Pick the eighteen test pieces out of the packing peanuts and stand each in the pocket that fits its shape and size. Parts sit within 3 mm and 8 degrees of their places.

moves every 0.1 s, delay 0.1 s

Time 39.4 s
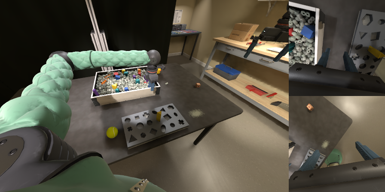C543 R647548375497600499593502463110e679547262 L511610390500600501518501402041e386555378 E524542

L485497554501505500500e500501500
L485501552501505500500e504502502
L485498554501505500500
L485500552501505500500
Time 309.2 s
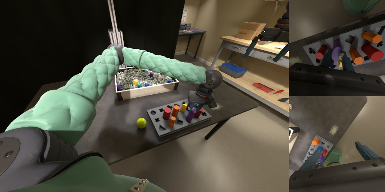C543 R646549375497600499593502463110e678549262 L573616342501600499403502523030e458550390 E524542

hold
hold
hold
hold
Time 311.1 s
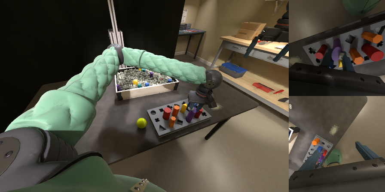C543 R646549375497600499593502463110e678549262 L572616342501600499403502523030e458550390 E524542

hold
L498499500500499499500
L498499501501497499500
L498501501
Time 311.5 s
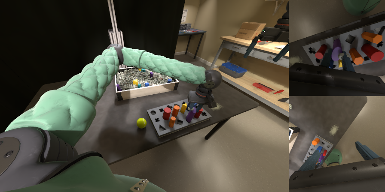C543 R646549375497600499593502463110e678549262 L572616342502600499403502522030e457550390 E524542

L499502501
L499503500
L499503499
L499504499
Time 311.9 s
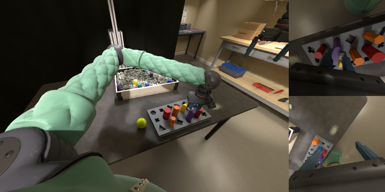C543 R646549375497600499593502463110e678549262 L572618342502600500402502521030e457551390 E524542

L499503499
L499504500
L499504500
L499504500
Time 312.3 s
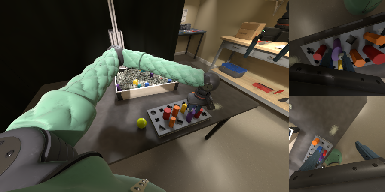C543 R646549375497600499593502463110e678549262 L572620342502600500402502521030e457552390 E524542

L499503500
L499504500
L499504500
L499502499
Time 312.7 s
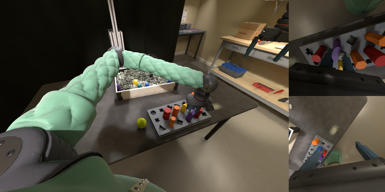C543 R646549375497600499593502463110e678549262 L572622342502600500402502521030e457554390 E524542

L499501499500500500515
L499500499500500500508
hold
hold
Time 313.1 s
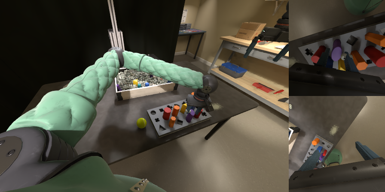C543 R646549375497600499593502463110e678549262 L572623342502600500402502521044e458555390 E524542

hold
hold
hold
hold
